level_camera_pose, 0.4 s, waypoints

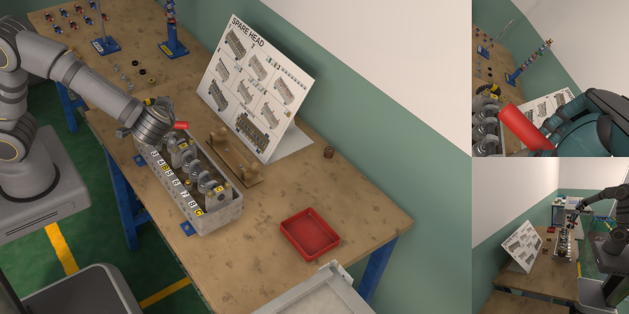R -155 804 902, 3 93 36, 9 -36 93, 14, tips 13 23 105, 18 49 106, 3 50 105. Base. Camera 1101, 1 72 70, 100 -2 0
R461701475503593536509464593014t500500500i500500500m500500500 B500500500

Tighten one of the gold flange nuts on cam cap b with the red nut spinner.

R462703477502594534507466594000t503521494i499486494m500495498
